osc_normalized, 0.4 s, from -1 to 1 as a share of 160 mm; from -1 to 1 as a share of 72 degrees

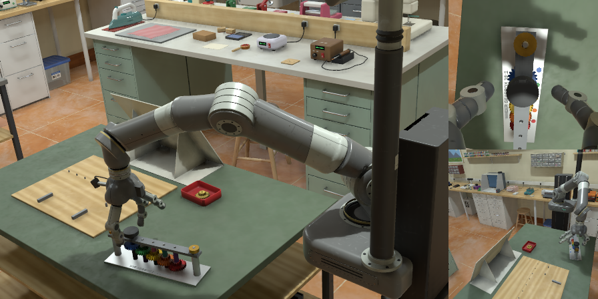R 638 320 113, 0 0 -100, 25 -97 1, 79, tips 0 -52 176, 30 124 158, 0 50 178, -30 124 157. Base. Camera -591 1182 1042, 63 -65 -43, -74 -66 -8

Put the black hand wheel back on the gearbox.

[-0.001, -0.003, 0.117, 0.000, 0.000, 0.000, -0.04, 0.000, 0.000, 0.000, 0.000, 0.000, 0.000, 0.000, 0.000, 0.000, 0.000, 0.006, -0.007, 0.000, 0.000, 0.000]
